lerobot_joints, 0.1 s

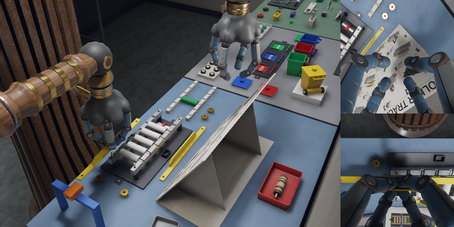R joints 54 68 -127 138 48 -84 48, 356 -141 121, 0 0 -100, 70 72 0, 5, tips 0 -12 178, 12 0 178, 0 12 178, -12 0 178. L joints 49 75 -93 118 74 -94 -24, 589 170 275, 2 0 -100, 5 100 0, 46, tips 0 33 179, 32 0 179, 0 -33 179, -32 0 179. Torso joints 483. Base. Camera 917 -655 827, -43 64 -63, 84 54 -3
{"right_j1.pos": 54.2, "right_j2.pos": 68.4, "right_j3.pos": -127.0, "right_j4.pos": 138.2, "right_j5.pos": 48.0, "right_j6.pos": -84.3, "right_j7.pos": 47.8, "right_grip.pos": 3, "right_thumb_x.pos": 0.0, "right_thumb_y.pos": -12.3, "right_thumb_z.pos": 177.9, "right_index_x.pos": 12.0, "right_index_y.pos": -0.4, "right_index_z.pos": 177.8, "right_middle_x.pos": -0.4, "right_middle_y.pos": 12.4, "right_middle_z.pos": 177.8, "right_ring_x.pos": -12.3, "right_ring_y.pos": 0.4, "right_ring_z.pos": 178.0, "left_j1.pos": 49.3, "left_j2.pos": 74.7, "left_j3.pos": -93.4, "left_j4.pos": 118.3, "left_j5.pos": 73.5, "left_j6.pos": -93.8, "left_j7.pos": -24.0, "left_grip.pos": 23, "left_thumb_x.pos": 0.0, "left_thumb_y.pos": 32.7, "left_thumb_z.pos": 178.6, "left_index_x.pos": 32.4, "left_index_y.pos": 0.2, "left_index_z.pos": 179.0, "left_middle_x.pos": 0.1, "left_middle_y.pos": -32.7, "left_middle_z.pos": 178.9, "left_ring_x.pos": -32.3, "left_ring_y.pos": 0.5, "left_ring_z.pos": 178.8, "t1.pos": 483.0, "forward.pos": 0.0, "left.pos": 0.0, "turn_left.pos": 0.0}

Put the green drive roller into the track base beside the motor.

{"right_j1.pos": 54.1, "right_j2.pos": 68.3, "right_j3.pos": -127.0, "right_j4.pos": 138.1, "right_j5.pos": 48.0, "right_j6.pos": -84.3, "right_j7.pos": 47.8, "right_grip.pos": 0, "right_thumb_x.pos": -1.0, "right_thumb_y.pos": 0.9, "right_thumb_z.pos": 169.1, "right_index_x.pos": -1.0, "right_index_y.pos": 7.5, "right_index_z.pos": 169.8, "right_middle_x.pos": 7.5, "right_middle_y.pos": -1.5, "right_middle_z.pos": 169.9, "right_ring_x.pos": 3.6, "right_ring_y.pos": -9.6, "right_ring_z.pos": 168.0, "left_j1.pos": 55.6, "left_j2.pos": 70.7, "left_j3.pos": -98.7, "left_j4.pos": 123.6, "left_j5.pos": 68.9, "left_j6.pos": -93.2, "left_j7.pos": -14.0, "left_grip.pos": 24, "left_thumb_x.pos": 0.0, "left_thumb_y.pos": 32.9, "left_thumb_z.pos": 179.4, "left_index_x.pos": 32.5, "left_index_y.pos": 0.2, "left_index_z.pos": 179.0, "left_middle_x.pos": 0.0, "left_middle_y.pos": -32.9, "left_middle_z.pos": 179.3, "left_ring_x.pos": -32.5, "left_ring_y.pos": 0.4, "left_ring_z.pos": 178.9, "t1.pos": 483.6, "forward.pos": -0.1, "left.pos": 0.1, "turn_left.pos": 0.0}
